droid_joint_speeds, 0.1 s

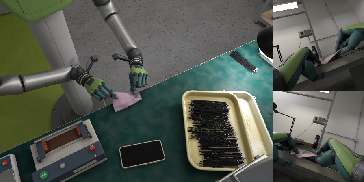R joints 19 19 -91 88 -81 -78 129, 413 33 29, 81 29 -50, 56 -14 82, 0, tips 15 37 124, 18 50 125, 6 45 63, -11 43 56, -22 42 51. L joints -15 12 -8 82 -34 43 55, 438 123 4, 62 -63 -46, -51 12 -85, 22, tips 15 -12 124, 16 -56 127, 6 -43 74, -10 -40 66, -21 -39 59. Camera 796 -202 783, -39 37 -85, 66 75 2

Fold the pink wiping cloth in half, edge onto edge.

[0.00, 0.00, 0.00, 0.00, 0.00, 0.00, 0.00, 1.00, 0.000, 0.000, 0.000, 0.000, 0.000, 0.000, 0.000, 0.000, 0.000, 0.000, 0.000, 0.000, 0.000, 0.000, 0.000, 0.00, 0.00, 0.00, 0.01, 0.00, -0.01, 0.00, 0.87, 0.001, -0.027, 0.000, 0.000, 0.000, 0.000, 0.000, 0.000, 0.000, 0.000, 0.000, 0.000, 0.000, 0.000, 0.000]
